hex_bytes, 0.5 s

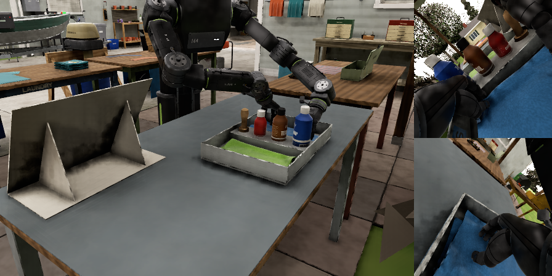R 247 418 1186, -3 100 -2, 81 3 59, 30, tips 12 18 104, 18 60 105, 3 60 105, -11 61 102, -24 62 92. L 345 425 1056, -14 98 -16, 63 21 75, 0, tips 16 -41 101, 18 -53 107, 3 -47 105, -11 -42 102, -23 -44 92. Base. Camera 1260, 0 37 93, 100 0 0

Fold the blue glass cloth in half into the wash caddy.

80680B87D7FB81A817A14800800800800800800800800800800800800800800800800800800800800800FFF800800800800800800800800800800800800800800800800800800
